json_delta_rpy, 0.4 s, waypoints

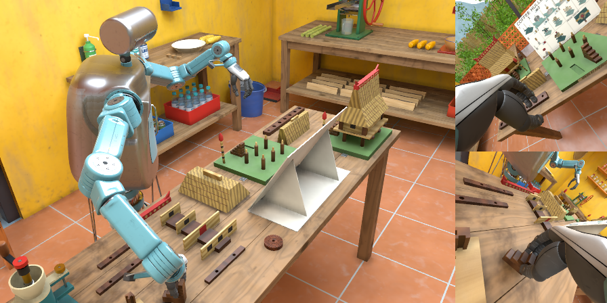R 207 -659 804, -1 -1 -100, 28 96 -1, 19, tips 16 30 124, 24 64 125, 6 64 125. L 548 294 936, 0 0 -100, -79 61 0, 27, tips 16 -26 124, 24 -68 126, 6 -68 125. Base. Camera 271 -1427 1641, 10 86 -50, 99 -14 -5

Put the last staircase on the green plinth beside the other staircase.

{"right": {"position": {"x": 16.6, "y": 25.3, "z": 53.4}, "rotation": {"roll": 0.0, "pitch": -0.1, "yaw": -1.0}, "grip": 0.04, "thumb": {"thumb_x": 0.9, "thumb_y": 17.6, "thumb_z": -5.0}, "index": {"index_x": -2.0, "index_y": -8.9, "index_z": -2.9}, "middle": {"middle_x": -0.3, "middle_y": -9.0, "middle_z": -3.0}}, "left": {"thumb": {"thumb_x": 0.2, "thumb_y": -0.6, "thumb_z": 0.0}, "index": {"index_x": 0.0, "index_y": -0.1, "index_z": 0.0}, "middle": {"middle_x": 0.0, "middle_y": 0.5, "middle_z": 0.0}}}
